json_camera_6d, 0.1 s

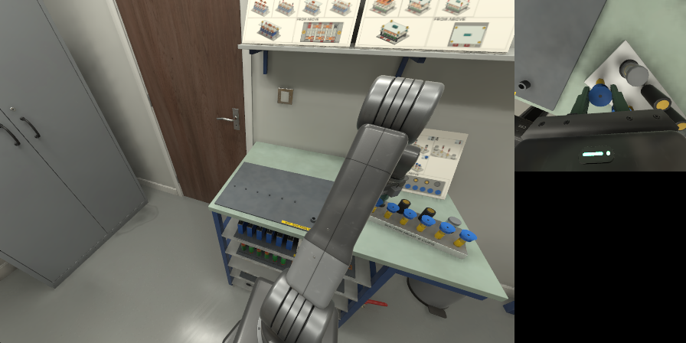R 474 124 756, 0 78 63, 96 -17 22, 38. Base. Camera 1533, 0 -78 -63
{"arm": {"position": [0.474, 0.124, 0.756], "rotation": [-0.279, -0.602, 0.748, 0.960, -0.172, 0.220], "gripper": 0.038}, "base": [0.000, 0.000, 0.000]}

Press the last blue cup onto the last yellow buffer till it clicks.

{"arm": {"position": [0.474, 0.124, 0.756], "rotation": [-0.279, -0.601, 0.749, 0.960, -0.177, 0.216], "gripper": 0.052}, "base": [0.000, 0.000, 0.000]}
